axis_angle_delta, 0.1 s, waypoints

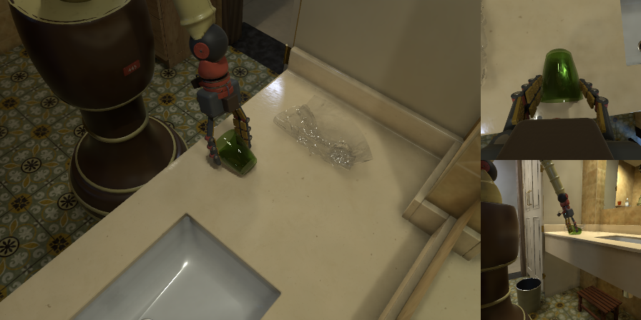R 639 -42 821, 33 -10 -94, -8 -99 8, 80. Camera 1045 -508 1623, -37 46 -81, 75 66 3

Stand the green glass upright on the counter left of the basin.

position: 0.0 0.0 3.1; rotation: -0.76 0.12 -0.64 0.8; gripper: 7.2
